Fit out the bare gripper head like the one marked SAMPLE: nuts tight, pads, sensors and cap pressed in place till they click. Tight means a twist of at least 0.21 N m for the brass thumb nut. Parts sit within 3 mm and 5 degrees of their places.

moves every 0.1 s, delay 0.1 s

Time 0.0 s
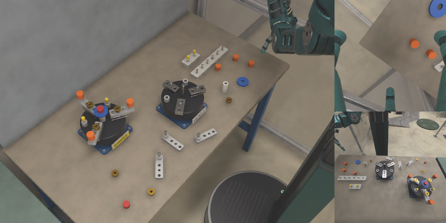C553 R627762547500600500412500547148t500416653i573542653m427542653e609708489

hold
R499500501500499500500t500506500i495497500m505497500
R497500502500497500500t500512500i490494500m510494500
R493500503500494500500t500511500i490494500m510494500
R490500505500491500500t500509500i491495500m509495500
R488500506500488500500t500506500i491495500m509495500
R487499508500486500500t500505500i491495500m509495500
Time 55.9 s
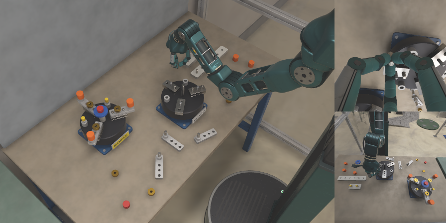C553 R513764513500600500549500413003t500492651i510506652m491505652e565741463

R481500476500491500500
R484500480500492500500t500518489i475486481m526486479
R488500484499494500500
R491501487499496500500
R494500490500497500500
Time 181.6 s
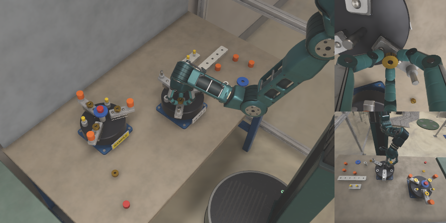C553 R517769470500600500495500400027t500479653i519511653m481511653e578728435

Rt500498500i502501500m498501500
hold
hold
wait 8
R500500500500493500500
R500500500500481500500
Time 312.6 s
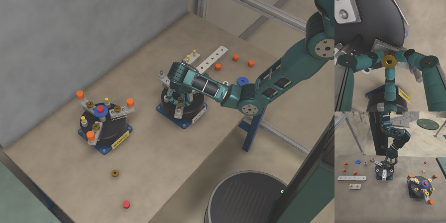C553 R517770469500600500466500406022t500479652i515509652m483510653e574726436

R500499501500503500500t500512494i486492492m516490491
Rt500514494i484491491m518489490
Rt500509497i490494495m512492494
Rt500504499i495497498m506496498
Rt500500499i500500501m500500501
Rt500499500i501500500m499500500
Rt500499499i501501499m499501499
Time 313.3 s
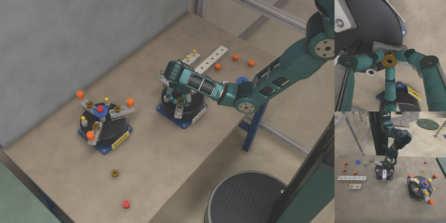C553 R517770469500600500456500410024t500479653i516510653m482511654e572725437

Rt500498500i501501499m499501499
Rt500497500i502501499m497501499
Rt500498500i502501500
hold
Ri502501500
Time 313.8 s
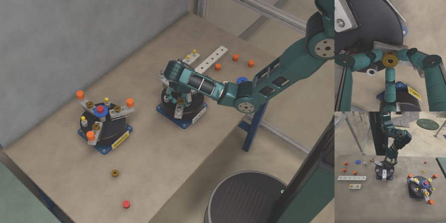C553 R517770470500600500456500410031t500476652i519511652m479512653e572725437

hold
R500500500500491500500
R500500500500476500500
R501500499500463500500
R501500499500455500500
R501500500500452500500
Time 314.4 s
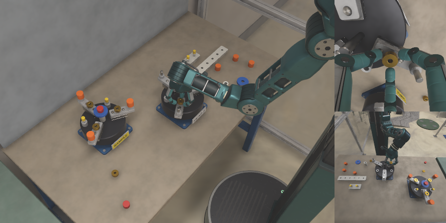C553 R517770469500600500485500401032t500476652i521512652m478513653e576728436

R500500501500452501500
R499500501500465501500
R500500501500484501500
R500501501500496500500
hold
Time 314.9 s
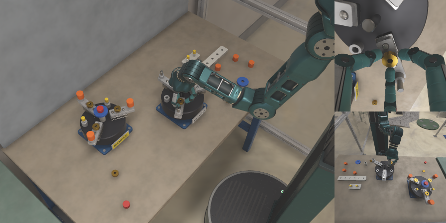C553 R517770470500600500550500413032t500476652i521512652m478513653e586731434

hold
Rm501500500
Rt500505500i496498500m505497500
hold
Rt500505500i496498500m505497500
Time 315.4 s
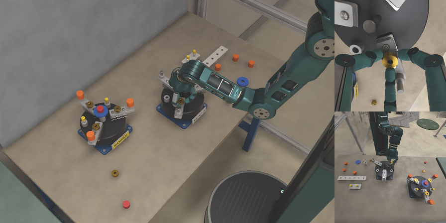C553 R517770470500600500550500413028t500478652i520511652m480511653e586731435

Rt500499500i496497500m501500500
R500500500500508500500t500503499i497498499m504497498
R500500500500521500500t500508496i491495495m511494494
R500500500500531500500t500511495i489494493m513492493
R499500500500534500500t500510496
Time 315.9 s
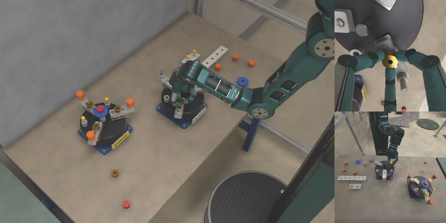C553 R517770470500600500532500405023t500480652i516509652m482510653e584730435

R499499500500534500500i490494495
R499499500500533500500m513492494
R499499500500533500500t500511496i488493494m515491493
R499499500500533499500t500512495i486492493m516490492
R499499500500525499500t500513494i485491492m517490491
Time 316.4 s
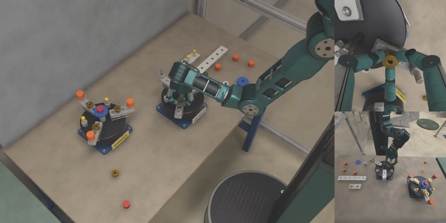C553 R517770470499600500472500404022t500481652i516510652m482510652e576727436

R499499501500512500500
hold
R500499501500500500500
Rt500512494i486492492m516490491
Rt500506498i493496497m508495497
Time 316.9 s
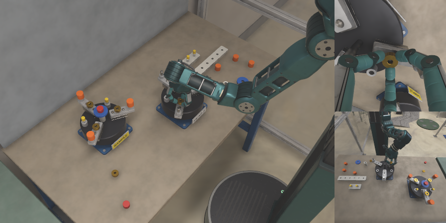C553 R517770470500600500456500410022t500481652i516509652m483510652e572725437

Rt500499500i500500501m500500501
Ri501500500m499500500
Rt500498499i501501499m499501499
Rt500498500i501501499m499501499
Rt500497500i502501499m498501499
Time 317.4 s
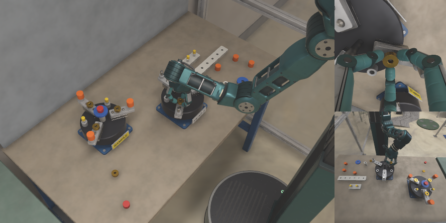C553 R517770470500600500456500410027t500479652i519511652m481511653e572725437

Rm498501500
R500500499
R500500499500491500500
R500501499500476500500i501500501
R501501500500463500500t500499500
R501500500500454500500
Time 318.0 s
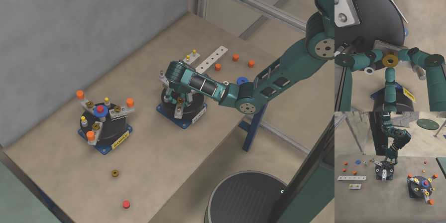C553 R517770470500600500471500404031t500476652i520512652m479512652e574726436

R500499500500451500500
R500500500500452501500
R500500500500465501500
R500500500500484501500
R499500499500496500500
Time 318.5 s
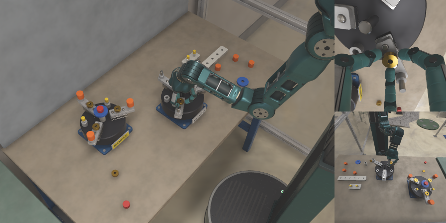C553 R517770470500600500547500412032t500475652i521512653m479512652e585731435

hold
R500500500
hold
Ri499500500m501500500
Rt500505500i496497500m504498500
hold
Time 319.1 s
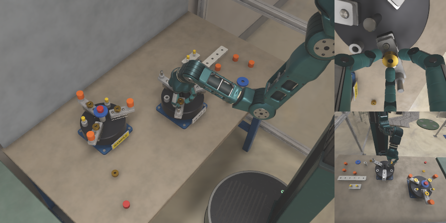C553 R517770469500600500551500414032t500475652i521512653m479512652e586731434

Ri495497500m504497500
Rt500499500i499500500m505497500
R500500500500509500500t500503499i496498498m503498498
R500500500500522500500t500508497i490494495m509495495
R500500500500530500500t500511496i487492494m511494494
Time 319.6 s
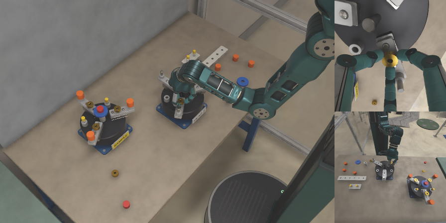C553 R517770469500600500546500411025t500478653i518511653m483510653e585731435

R499500500500533500500i488493494
R499499500500534500500
R500499500500533500500t500510496i488493494m511493494
R500500500500533500500t500511495i486492493m513492493
R500500500500533499500t500510496i488493494m511493494
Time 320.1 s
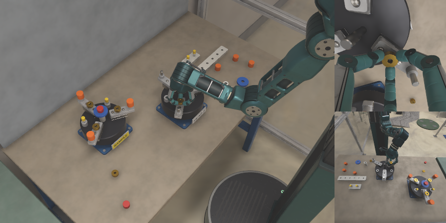C553 R517770469499600500490500401023t500480652i517510652m483510652e577728435

R500499500500525499500t500509496i489493494m510494495
R500499501500512500500
R500500500500503500500t500510496i488493494m511493494
R501499500t500511495i486491493m512492493
Rt500512495i486491492m513492493
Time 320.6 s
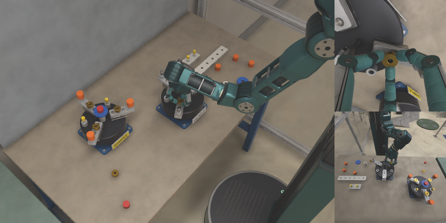C553 R516770470500600500457500410023t500480652i517510652m484509652e572725437

Rt500506498i493496497m507496497
Rt500499500i501500500m500500501
Rm499501500
Rt500498500i501501500m499501500
R500500500t500498500i502501500m498501499
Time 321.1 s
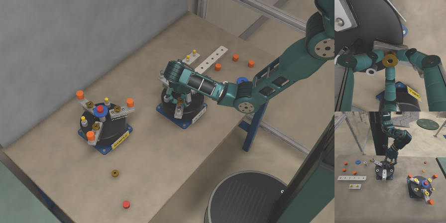C553 R517770470500600500457500410026t500478653i518511653m482510653e572725437

Rt500497500i502501500
Rt500499500m498501500
Rt500499500i502501500m498501500
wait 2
R500500500500491500500
R500500500500478500500
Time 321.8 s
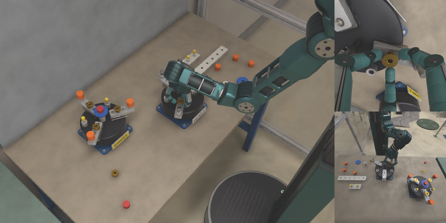C553 R517770470500600500458500409032t500475653i521512653m479512652e572725437

R500501500500465500500
R501500500500456500500
R501500500500453500500
R501499500500454501500
R500499500500467501500
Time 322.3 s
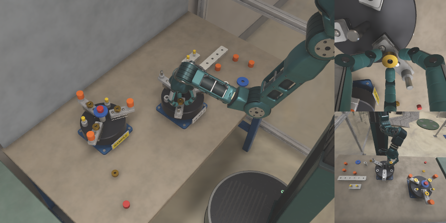C553 R517770469501600500527500404032t500475653i521512653m479512652e581729435

R500500500501485501500
hold
R500500500500500500500
hold
Rt500501500i499499500
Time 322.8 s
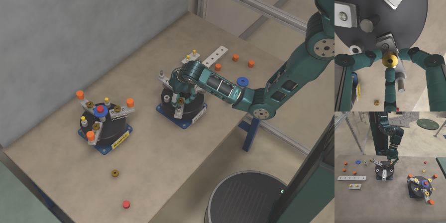C553 R517770469500600500547500412032t500475653i521512653m479512652e586731434

R500500500t500505500i495497500m504498500
hold
Rt500505500i495497500m504498500
Rt500501499i499499499m504498500
Rt500507497i490494495m508495496
Rt500517491i478487487m520489488
Rt500524487i471483480m527484481
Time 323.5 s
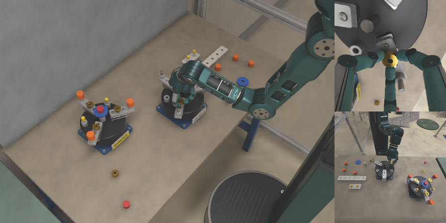C553 R517770469500600500547500411023t500480652i517510653m483510652e585731434

Rt500519490i476486485m522487486
R500499499500501500500t500518491
R500499499500503500500
R500500500500505500500
R500500500500506500500t500521490i474485483m524486484
R500499500500506500500t500523488i471483480m527484481
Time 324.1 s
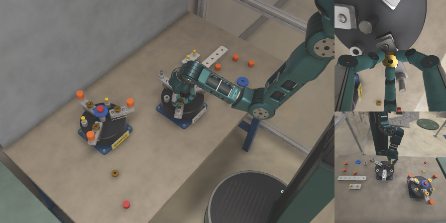C553 R517770470500600500543500410022t500481652i517510652m483510652e585731434

R500500500500506500500t500525486i468482476m530483478
R500500500500507500500
R500500499500507500500
R500500500500505500500
R500500500500504500500
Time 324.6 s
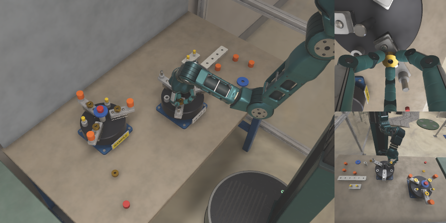C553 R517770470500600500533500406021t500481652i516509652m484509651e583730434

hold
R500500500500502500500
R500499500500503500500
hold
R500499500500502500500
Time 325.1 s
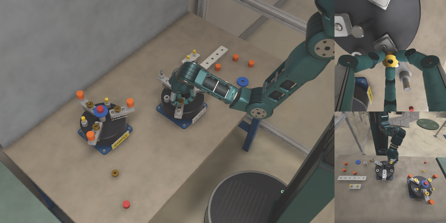C553 R517770470500600500528500404021t500481652i516509652m484509651e583730435

R500499500500502500500
R500499500500503500500
R500499500500503500500
R500499500500503500500
hold
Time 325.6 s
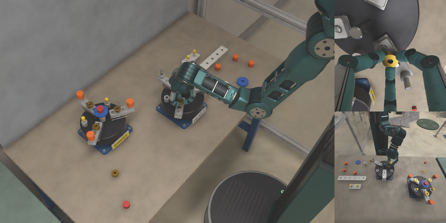C553 R517770470500600500525500403021t500481652i516510652m484509651e582730435

R500499500500502501500
R500499500500503501500
R500499500499503500500
hold
R500499500500502500500
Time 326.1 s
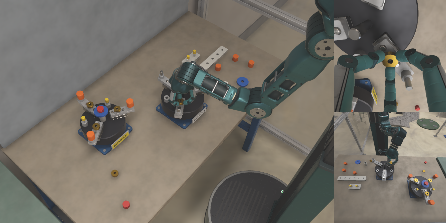C553 R517770470500600500521500402021t500481652i516510652m484509651e582730435

R500499500500503500500
R500499500500503500500
R500499500500503500500
R500499500500503500500
hold
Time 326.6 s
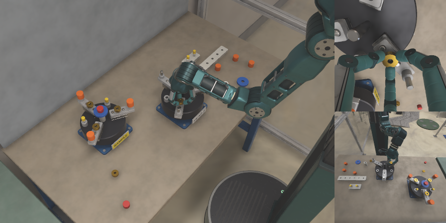C553 R517770470500600500518500402021t500481652i516510652m484509651e581729435

R500499500500502500500
R500499500500503500500
R500499500500503500500
R500499500500503500500
hold
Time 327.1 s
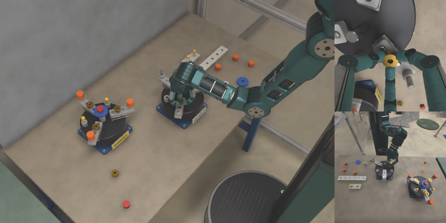C553 R517770470500600500514500401021t500481652i516510652m484509651e581729435

R500499500500503501500i469481477m529484479
Ri469481477
R500499500500503500500i469481477
R500499500500503500500i469481477
R500499500500503500500i469481477
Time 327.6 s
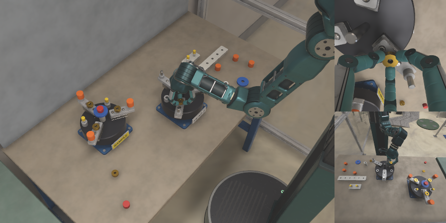C553 R517770470500600500511500401021t500481652i516510652m484509651e580729435

Ri469480477
R500499500500503500500i469480477
Ri469480477
R500499500500503500500i469480477
R500499500500503500500i469480477
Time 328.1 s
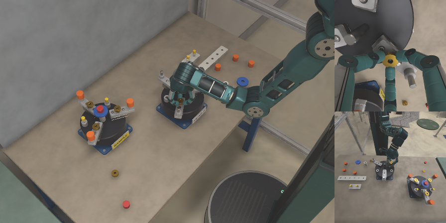C553 R517770470500600500507500400021t500481652i517510652m484509651e580729435

R500499500500503500500i469480477
R500499500500503500500i469480476
R500499500500503500500i469480476
R500499500500503500500i469480476
R500500500500499500500i469480476
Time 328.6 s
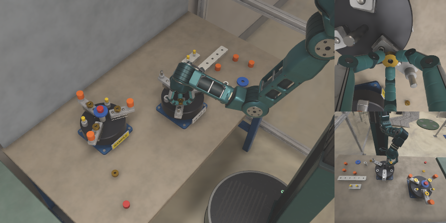C553 R517770470500600500504500400021t500481652i517510652m484509651e579729435

Ri469480476
Ri469480476
Ri469480476
Ri469480476
R500500500500502500500i469480476
R500500500500504500500i469480476
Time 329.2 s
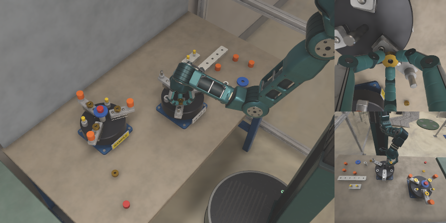C553 R517770470500600501505501400021t500481652i517510652m484509651e579729435

R500500500500506500500i469480476
R500500500500507500500i469480476
R500500500500506500500i469480476
Ri470480476
Ri469480477
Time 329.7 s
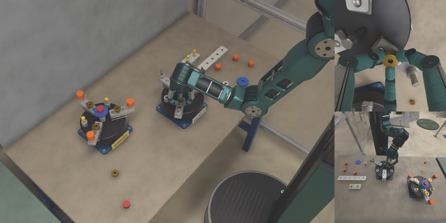C553 R517770470500600501496501400021t500481652i517510652m484509651e578728435

Ri470480477
Rt501525486i470480477
Rt500513494i483489491m516491492
Rt500499500i499500500m501500500
Ri501500500m499500500
Rt500499500i501501500m499501500
Rt500499499i501501499m499501499
Rt500498499i502501499m498501499
Rt500492500i507504500m493504500
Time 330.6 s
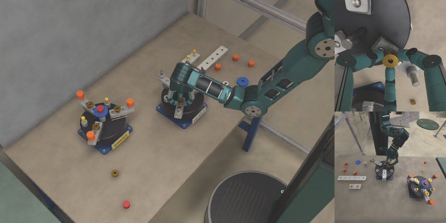C553 R517770470500600501496501400027t500478652i519511652m482511652e578728435

Rm493504501
Rt500495501
hold
hold
hold
R500496500
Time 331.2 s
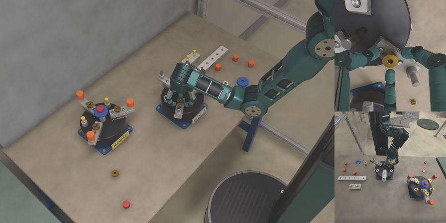C553 R517770470500600501496501400042t500471653i526515653m475514652e578728435

R500493500
R500488501
R500484501500499500500
R500478501
R499474499500498500500
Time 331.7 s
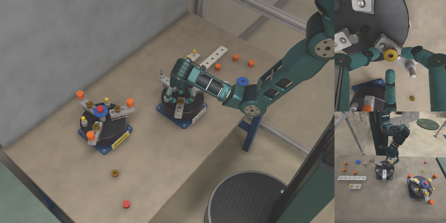C553 R517764470500600501496501400042t500471653i526515653m475515652e577728435

R494472492500495500500
R487473485500491500500
R481482477499487499500
R476490472499484499500
R474494470500484500500
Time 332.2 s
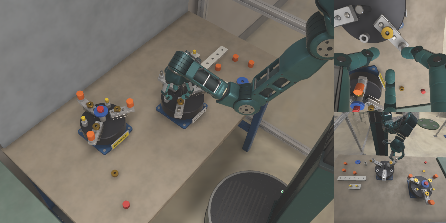C553 R511752463500600500512500401042t500471653i526515653m475515652e571725435

R474494471500484501500
R475494471500484500500
R475493471500483500500
R475494471499483500500
R474495471499484501500
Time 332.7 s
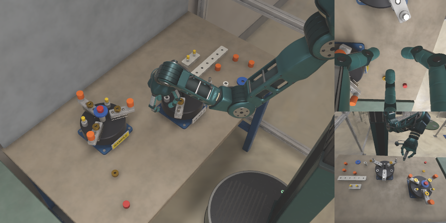C553 R497749447500600501541501409042t500471653i526515653m475515652e564722429

R473495470499484501500
R473495469500484500500
R473495469500484500500
R473495471500485501500
R472495472499485501500
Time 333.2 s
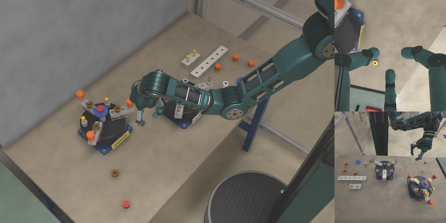C553 R483747431501600501565500424042t500471653i526515653m475515652e555716423

R471495473499485501500
R471495473499485501500
R471496473500485501500
R472496473500485500500
R472496473499486500500
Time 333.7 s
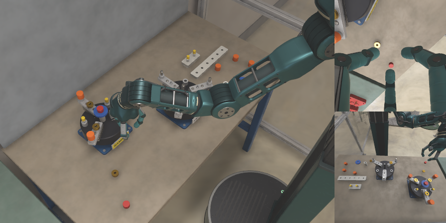C553 R468744416500600500584500445042t500471653i526515653m475515652e546707417

R475495476499487501500
R478496479500489501500
R483497484500491501500
R487497488500493501500
R491498492499495501500
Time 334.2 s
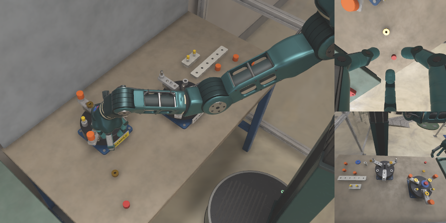C553 R456743405501600500593499464042t500471653i526515653m475515652e537694412

R494499494499497501500
R496500498
R499500499
R500500500500500500500
hold
